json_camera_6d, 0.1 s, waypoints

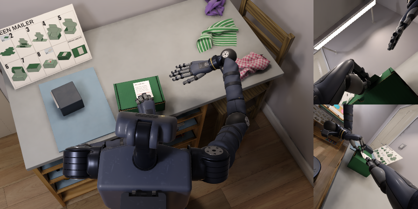R 162 -106 1703, -29 52 80, -95 -7 -30, 29, tips 56 104 74, 27 143 97, 4 153 102, -17 142 101, -39 123 86. L -50 -32 1650, -26 -49 84, 6 85 52, 0, tips 16 -39 124, 21 -50 125, 5 -49 125, -12 -47 121, -27 -49 110. Base. Camera 2307, 0 -52 -86
{"right": {"position": [0.162, -0.106, 1.703], "rotation": [0.095, 0.853, -0.514, -0.951, -0.075, -0.300], "gripper": 0.029, "thumb": [0.056, 0.104, 0.074], "index": [0.027, 0.143, 0.097], "middle": [0.004, 0.153, 0.102], "ring": [-0.017, 0.142, 0.101], "little": [-0.039, 0.123, 0.086]}, "left": {"position": [-0.050, -0.032, 1.650], "rotation": [0.965, -0.183, 0.190, 0.061, 0.855, 0.516], "gripper": 0.000, "thumb": [0.016, -0.039, 0.124], "index": [0.021, -0.050, 0.125], "middle": [0.005, -0.049, 0.125], "ring": [-0.012, -0.047, 0.121], "little": [-0.027, -0.049, 0.110]}, "base": [0.000, 0.000, 0.000]}

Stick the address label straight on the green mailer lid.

{"right": {"position": [0.162, -0.107, 1.703], "rotation": [0.100, 0.854, -0.511, -0.951, -0.069, -0.302], "gripper": 0.029, "thumb": [0.057, 0.104, 0.074], "index": [0.027, 0.143, 0.097], "middle": [0.004, 0.153, 0.102], "ring": [-0.017, 0.145, 0.097], "little": [-0.040, 0.123, 0.085]}, "left": {"position": [-0.049, -0.026, 1.654], "rotation": [0.965, -0.183, 0.189, 0.061, 0.855, 0.515], "gripper": 0.000, "thumb": [0.016, -0.049, 0.120], "index": [0.020, -0.044, 0.123], "middle": [0.005, -0.046, 0.123], "ring": [-0.012, -0.048, 0.121], "little": [-0.027, -0.050, 0.110]}, "base": [0.000, 0.000, 0.000]}
